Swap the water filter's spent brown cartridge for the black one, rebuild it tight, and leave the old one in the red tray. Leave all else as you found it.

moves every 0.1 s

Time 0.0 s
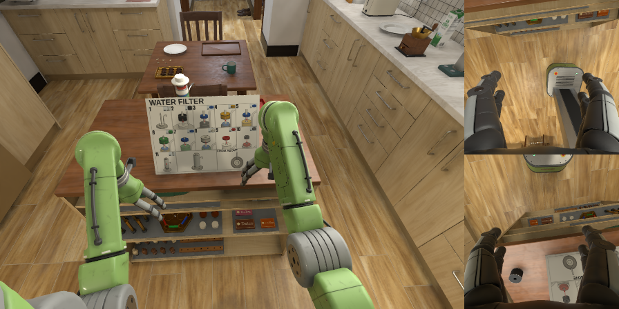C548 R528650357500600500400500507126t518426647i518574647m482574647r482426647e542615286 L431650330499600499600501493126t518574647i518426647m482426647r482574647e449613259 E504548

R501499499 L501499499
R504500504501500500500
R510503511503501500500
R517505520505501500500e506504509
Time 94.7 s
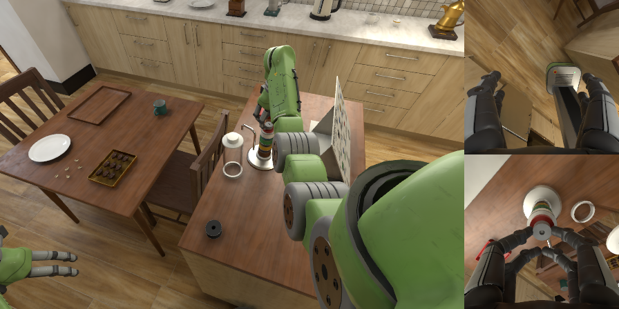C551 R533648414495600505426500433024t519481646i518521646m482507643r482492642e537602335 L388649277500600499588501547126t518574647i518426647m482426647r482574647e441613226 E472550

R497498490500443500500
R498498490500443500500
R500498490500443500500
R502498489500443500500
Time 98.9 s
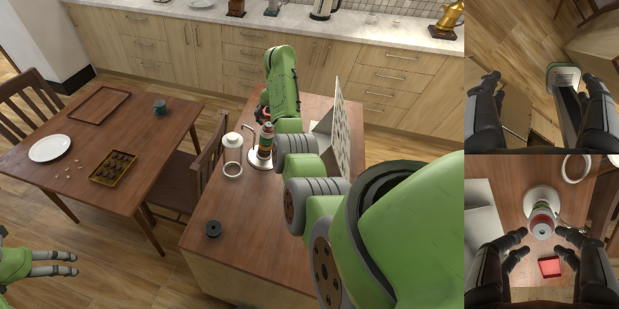C551 R537648415503600506409500541043t518470647i518530647m482529647r482471646e537604336 L388649278500600499588501547126t518574647i518426647m482426647r482574647e440613227 E472550

R506500493500557500500
R505499492500556500500
R504499491500556500500
R503498491500556500500
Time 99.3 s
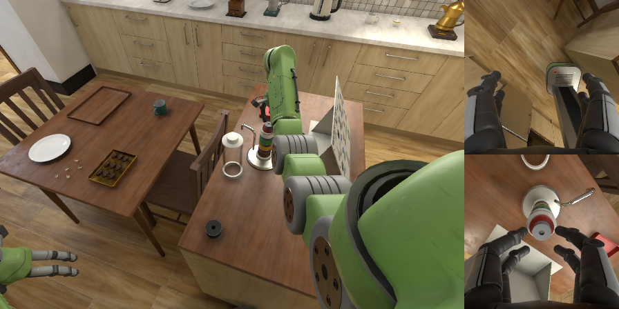C551 R539649413506600503468500595043t518470647i518530647m482529647r482471646e537605336 L388649278500600499588501547126t518574647i518426647m482426647r482574647e440613227 E472550

R501499491500557500500
R500499490500557500500
R498499490500552500500
R499499493500533500500
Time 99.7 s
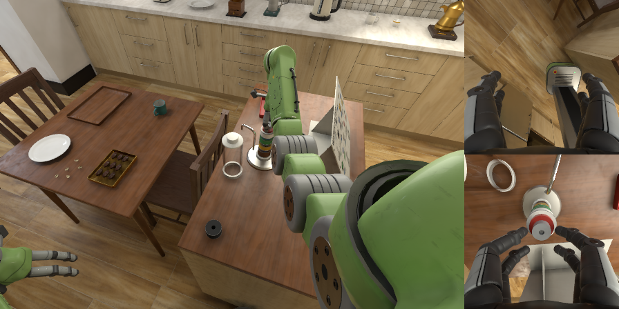C551 R539649409506600497543500590043t518470647i518530647m482529647r482471646e537606336 L388649278500600499588501547126t518574647i518426647m482426647r482574647e440613227 E472550

R499499496500513500500
hold
hold
Rt500504500i500497500m500497500r500502500
Rt500509500i500491500m500491500r500508500
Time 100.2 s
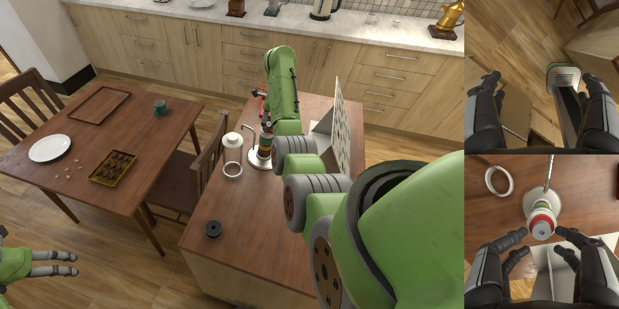C551 R539649409506600497548500588042t518471647i518529647m482529647r482471646e537606336 L388649278500600499588501547126t518574647i518426647m482426647r482574647e440613227 E472550

Rt500513500i500488500m500488500r500512500
Rt500513500i500488500m500487500r500512500
Rt500501500i500499500m500494500r500510500
Rm500495500r500505500
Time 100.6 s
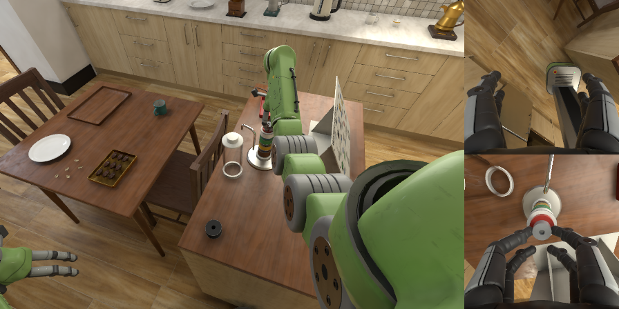C551 R539649409506600497548500588026t518480648i518522648m482516647r482484647e537606336 L388649278500600499588501547126t518574647i518426647m482426647r482574647e440613227 E472550

R500499499500496500500t500507498i500493498m500497499r500501499
R501499502500477500500t500511497i500488496m500492497r500505497
R502499504500456500500t500514496i500483495m500489495r500509496
R501499506500445500500t500514495i500482494m500489495r500510496
